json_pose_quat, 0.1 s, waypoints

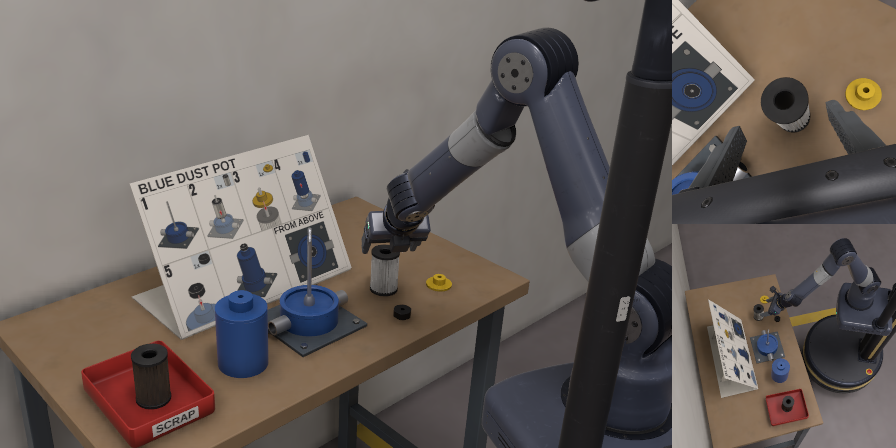R 572 169 124, 63 -11 -77, -17 -98 0, 84. Camera -720 712 866, 85 -28 -45, -31 -95 2
{"arm": {"position": [0.572, 0.169, 0.124], "rotation": [0.031, 0.936, -0.081, 0.341], "gripper": 0.084}}

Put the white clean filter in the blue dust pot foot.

{"arm": {"position": [0.598, 0.161, 0.089]}}
